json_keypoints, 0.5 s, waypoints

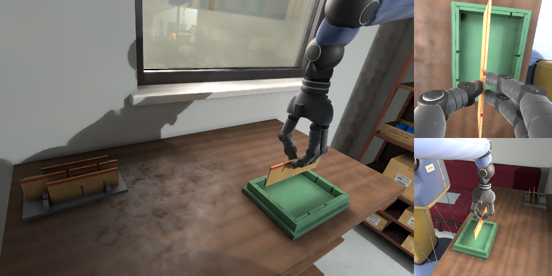R 537 -232 142, -8 0 -100, -100 3 8, 0, tips 0 -9 175, 15 9 177, -15 9 177. Camera 264 282 447, 70 -54 -46, -56 -82 11
{"arm": {"points": [546.3, -232.3, 261.7, 547.2, -232.0, 141.3, 527.2, -231.5, 142.8], "thumb": [0.0, -9.2, 175.1], "index": [15.2, 9.3, 177.3], "middle": [-15.2, 9.2, 177.3]}}

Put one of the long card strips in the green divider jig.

{"arm": {"points": [537.9, -247.5, 242.7, 538.0, -248.3, 122.3, 518.0, -247.6, 124.0], "thumb": [0.0, -4.3, 173.1], "index": [15.2, 5.4, 175.9], "middle": [-15.2, 5.4, 176.0]}}
